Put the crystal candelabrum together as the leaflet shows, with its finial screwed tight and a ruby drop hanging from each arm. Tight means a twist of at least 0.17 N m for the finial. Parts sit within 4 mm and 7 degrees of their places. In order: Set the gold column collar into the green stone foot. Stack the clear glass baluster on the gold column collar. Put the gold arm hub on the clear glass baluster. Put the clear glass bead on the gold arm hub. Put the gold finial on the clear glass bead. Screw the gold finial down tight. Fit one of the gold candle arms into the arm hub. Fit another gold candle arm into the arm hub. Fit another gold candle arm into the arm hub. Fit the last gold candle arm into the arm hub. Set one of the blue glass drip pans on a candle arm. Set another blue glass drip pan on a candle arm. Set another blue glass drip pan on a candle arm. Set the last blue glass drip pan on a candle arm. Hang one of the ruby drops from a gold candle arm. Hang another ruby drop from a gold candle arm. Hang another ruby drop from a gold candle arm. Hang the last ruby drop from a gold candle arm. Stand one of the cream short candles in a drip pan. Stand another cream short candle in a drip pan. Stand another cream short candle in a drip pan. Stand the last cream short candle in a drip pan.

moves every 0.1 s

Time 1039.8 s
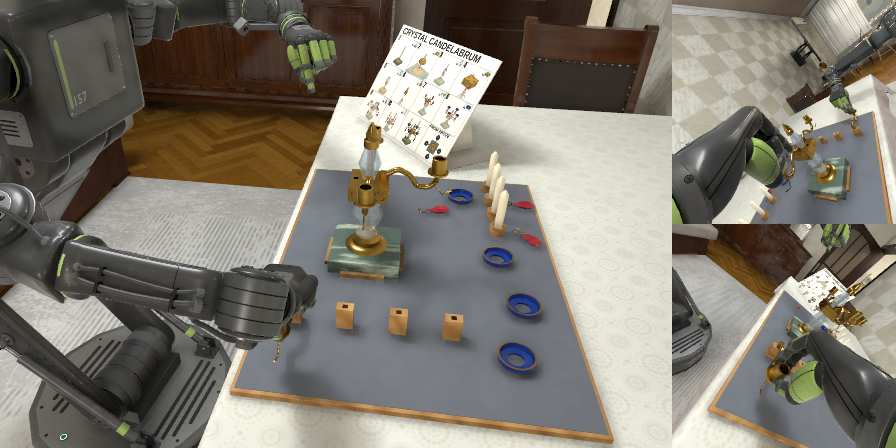C533 R482632386504597522513477597015t515530623i524562626m506557625r490543556l478542551e409586370 L490582493523579443473561574000t521456580i517454624m506457574r490460566l478461560e437570604

R498498501
R498498501503500499500
R498497502
R499497502
R499497502501500500500
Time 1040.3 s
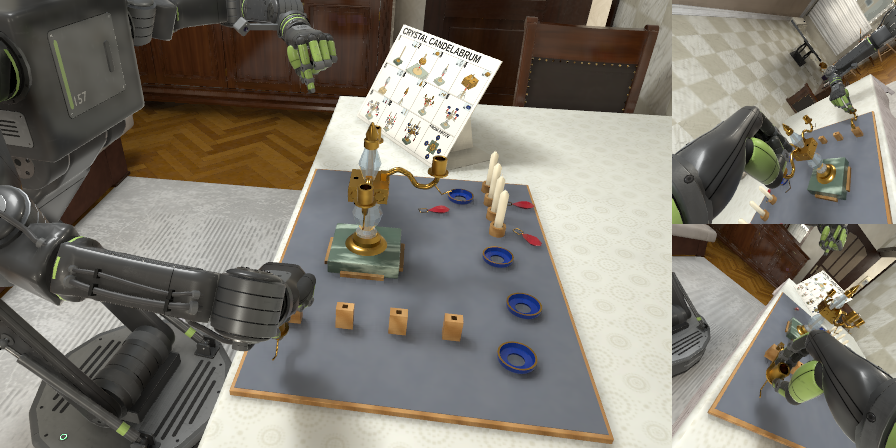C533 R481631387504597524513476596015t515530623i524562626m505557625r490543556l478542551e408586370 L490582492523579444473561575000t521456580i517454624m506457574r490460566l478461560e437570604

R500497501
hold
hold
R499500502
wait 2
R499500502499500500500
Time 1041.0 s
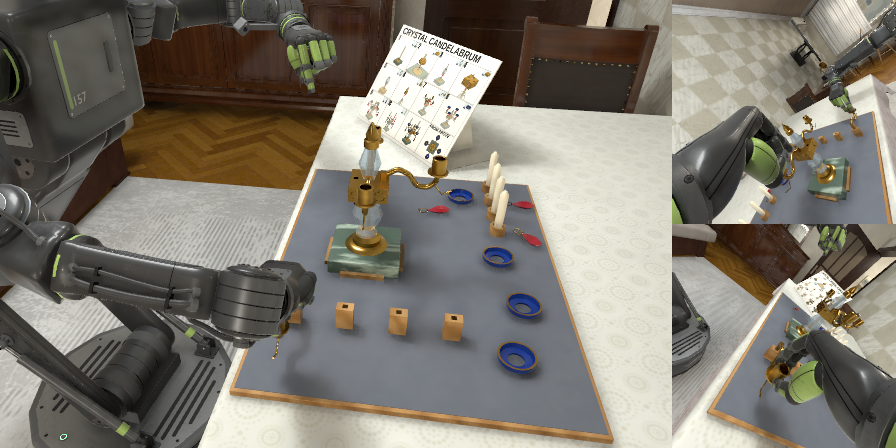C533 R481630386504597524513476596015t515530623i524562625m505557625r490543556l478542551e408586370 L490582492523579444473561575000t521456580i517454624m506457574r490460566l478461560e437570604

R498501502497500500500t502522492i497485494m500492496
R498501502496500501500t501508498i499495499m500497499
R499502502496500501500t500499500i500501500m500501500
R499502501497500500500t500497500i500504500m500504500
R498502500t500500499i500501500m500502500
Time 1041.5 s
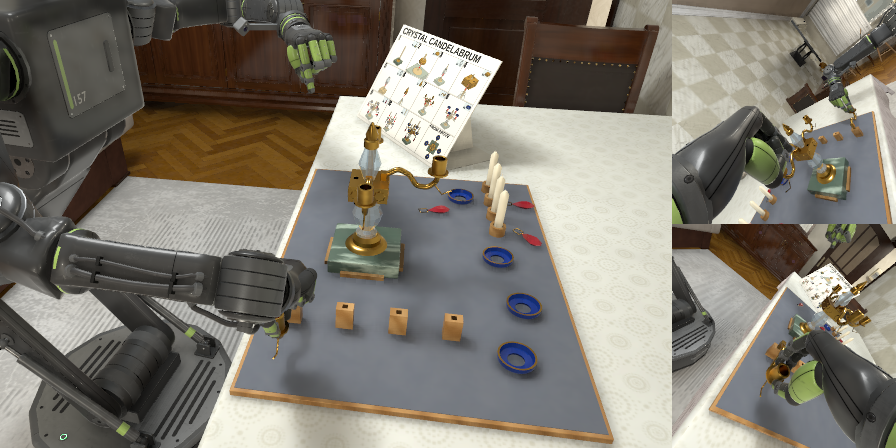C533 R481631387503598517513483598020t515527624i524563625m505559625r490543556l478542551e407585369 L490582493523579443473561574000t521456580i517454624m506457574r490460566l478461560e437571604

R497502500t500499500i500503500m500502500
R497502500t500494500i500506500m500510500r500499502l500499501
Rt500493501m500512500r500497503l501497503
R498501500t501494501m501509500r500498506l500499504
Rt500500501m501503500r500499504l500499503
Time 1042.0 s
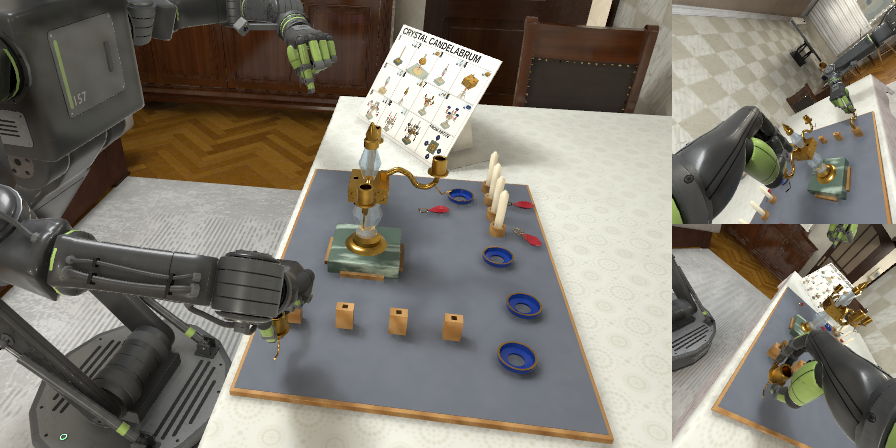C533 R480631387503599517513483598036t515520624i524570625m506571625r490540559l478540554e407585368 L490582493523579443473561574000t521456580i517454624m506457574r490460566l478461560e437571604

Rt500503500m501500500l501499505
Rm500499500r500500502l501499504
Rl500500504
Ri500499500r500500504l500500502
R500500500t501507499i499496499m500497499r500500502
